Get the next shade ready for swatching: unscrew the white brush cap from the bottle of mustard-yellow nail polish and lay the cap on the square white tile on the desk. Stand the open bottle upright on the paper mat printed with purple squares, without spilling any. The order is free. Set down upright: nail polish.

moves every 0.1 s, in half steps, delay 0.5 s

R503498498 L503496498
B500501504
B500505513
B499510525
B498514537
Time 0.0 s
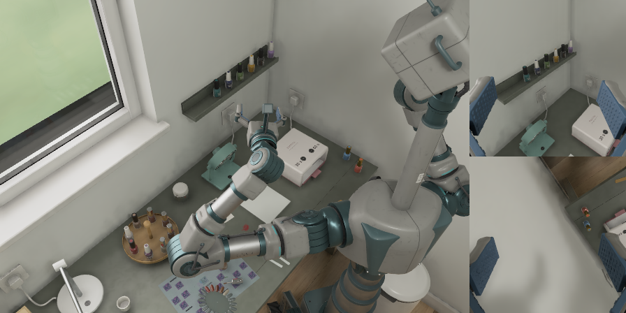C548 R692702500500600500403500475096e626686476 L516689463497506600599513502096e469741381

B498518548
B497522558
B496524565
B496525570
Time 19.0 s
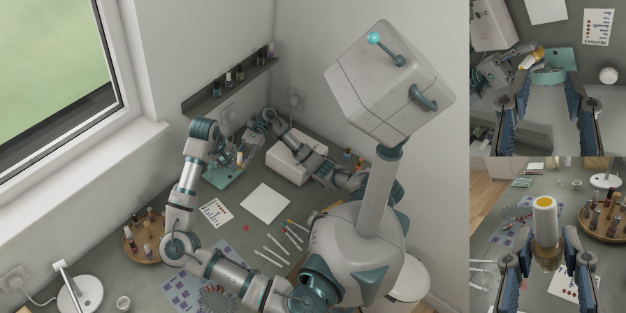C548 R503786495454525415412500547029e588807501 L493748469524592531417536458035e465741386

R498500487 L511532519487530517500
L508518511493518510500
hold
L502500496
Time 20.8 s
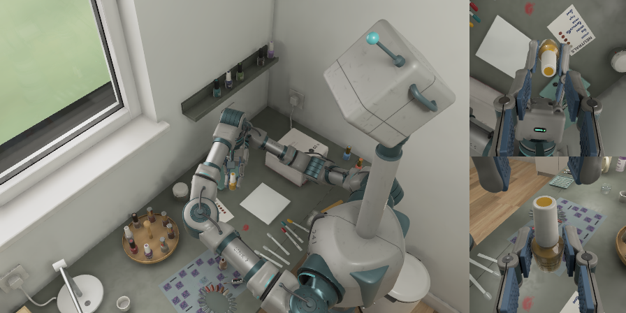C548 R498791478481526405402500520029e578802501 L498769479500600500400500510035e478734403

L500526497
L500516497500502500464
hold
hold
hold
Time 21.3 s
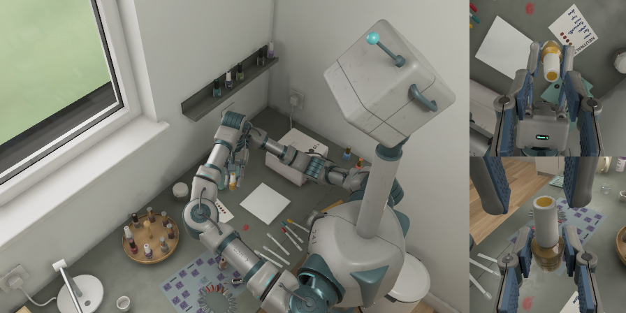C548 R498791478481526405402500520029e578802501 L499774479500600500401500511035e478736404

L506498495502500499500
hold
L505496496500496500500
L505496496500478500500
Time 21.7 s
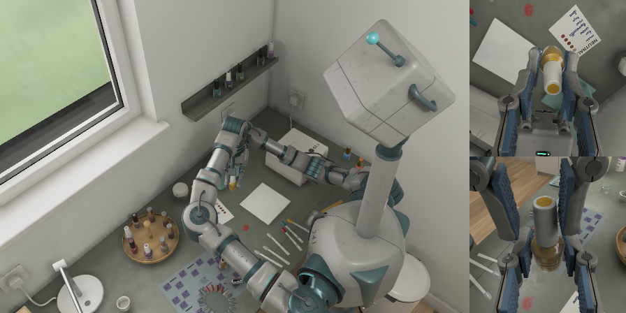C548 R498791478481526405402500519029e578802501 L498778479500600499401500511024e477739404

L505496496502452499500
L505496496502424499500
L506496495502402499500
L508496497502394499500
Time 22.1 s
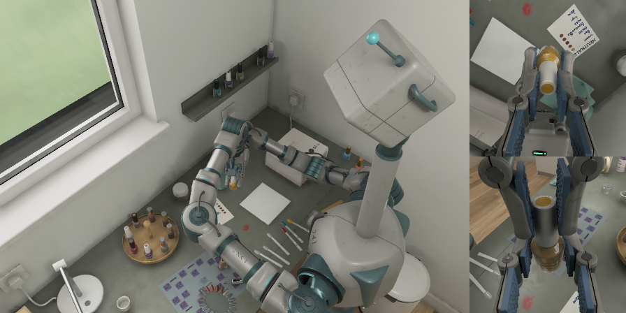C548 R498791478481526405402499519029e579802501 L498778479500600500401500511017e477739403

L508496497500392497500
L508496497500392497500
L508496497500392497500
L510496497502392499500
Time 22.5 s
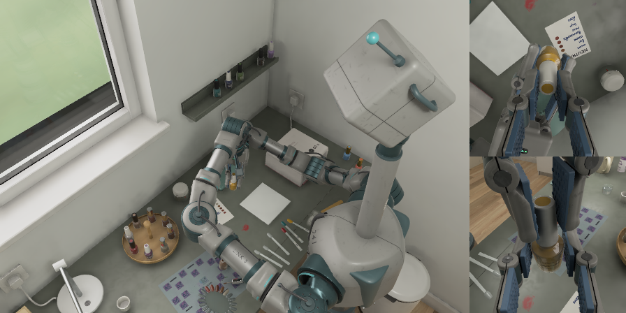C548 R498791478482526405402500519029e578802501 L498778479499600500403499477017e477738403

L510496497503392498500
L510496497503392498500
L509496499502392496500
L509496499503392498500
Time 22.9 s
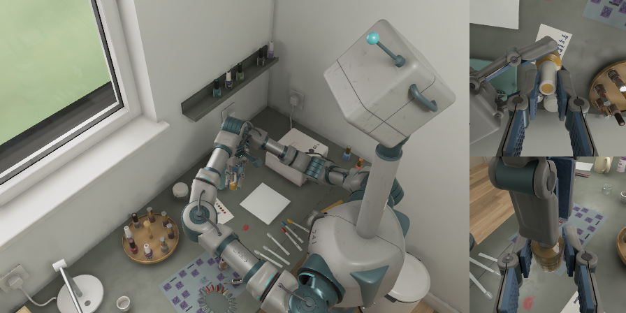C548 R498791479481526405402500519029e579802501 L498778479499600500450499413017e477737403

L509496499503394498500
L509496499503394498500
L507496500503392498500
L507496500503392498500
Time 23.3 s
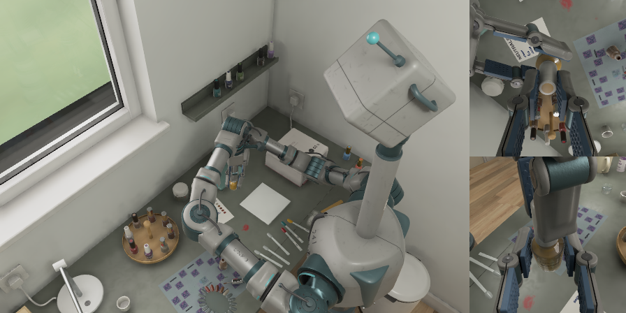C548 R498791479481526405402500519029e579802501 L498778479498600500530500405017e477735403

L506496498503392498500
L506496498503392498500
L506496498503390498500
L504496499503392498500
